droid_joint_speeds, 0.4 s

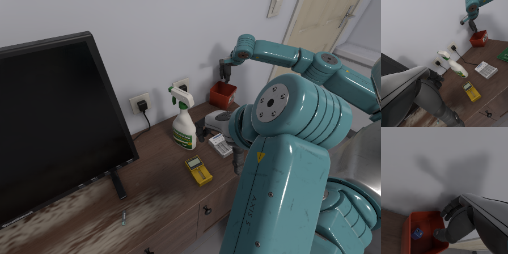R joints 121 -5 -92 39 -114 84 -112, 737 -38 142, 0 0 -100, 92 -40 0, 33, tips 15 23 124, 21 70 125, 4 70 125. L joints 45 102 34 127 114 -101 43, 353 351 291, 0 0 -100, -100 0 0, 96, tips 15 12 123, 20 -106 124, 4 -97 125. Torso joints 130. Camera 200 532 610, 57 -39 -73, -56 -83 0

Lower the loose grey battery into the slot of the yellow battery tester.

[0.00, 0.00, 0.00, 0.00, 0.00, 0.00, 0.00, 0.66, 0.000, 0.000, 0.000, 0.000, 0.000, 0.000, 0.000, 0.000, 0.000, 0.00, 0.00, 0.00, 0.00, 0.00, 0.00, 0.00, 0.26, 0.000, 0.000, 0.000, -0.007, 0.000, -0.001, 0.005, 0.080, -0.104, 0.000]
